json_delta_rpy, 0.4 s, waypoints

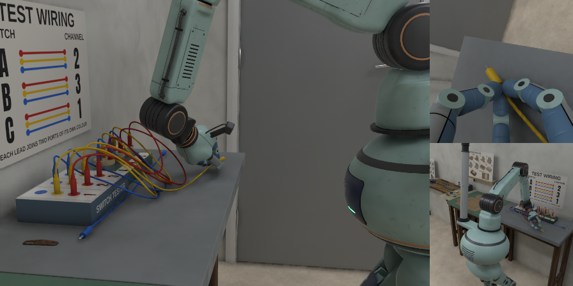R 368 -169 29, -31 -78 -55, 20 51 -84, 2, tips 0 -8 146, 9 4 147, -9 4 147. Base. Camera 224 885 308, 13 -97 -22, -99 -14 0

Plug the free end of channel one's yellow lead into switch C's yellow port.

{"arm": {"position": {"x": 32.7, "y": -12.8, "z": -0.4}, "rotation": {"roll": 11.9, "pitch": -4.2, "yaw": 4.2}, "grip": 0.00, "thumb": {"thumb_x": 0.0, "thumb_y": 0.5, "thumb_z": -0.2}, "index": {"index_x": -0.9, "index_y": -0.1, "index_z": -0.7}, "middle": {"middle_x": 1.1, "middle_y": -0.5, "middle_z": -0.4}}, "base": {"forward": 0.1, "left": 0.0, "turn_left": 0.0}}
